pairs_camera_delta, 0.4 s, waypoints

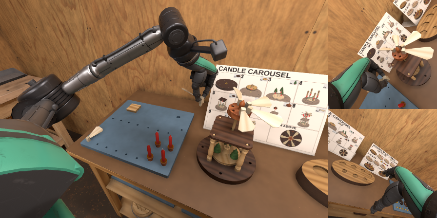R 547 155 41, 20 66 72, 56 -68 47, 96, tips 15 -12 123, 21 106 124, 4 106 125, -13 107 122, -28 104 102. L 113 -38 456, 2 80 60, -79 38 -48, 1, tips 15 -35 124, 16 -57 125, 7 -45 63, -10 -42 56, -22 -42 51. Base. Head 36 32. Camera 509, -5 -81 -58

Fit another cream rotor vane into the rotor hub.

R: position x=+0 y=+1 z=+0 rotation rx=+0.0 ry=-0.1 rz=+0.1 | L: position x=+82 y=-9 z=-23 rotation rx=-0.1 ry=-7.0 rz=-3.9 grip=-1 thumb thumb_x=+1 thumb_y=-11 thumb_z=-3 index index_x=+2 index_y=+13 index_z=-5 middle middle_x=+0 middle_y=+0 middle_z=+0 ring ring_x=+0 ring_y=+0 ring_z=+0 little little_x=+1 little_y=+1 little_z=+1 | base forward=+0 left=+0 turn_left=+0.0
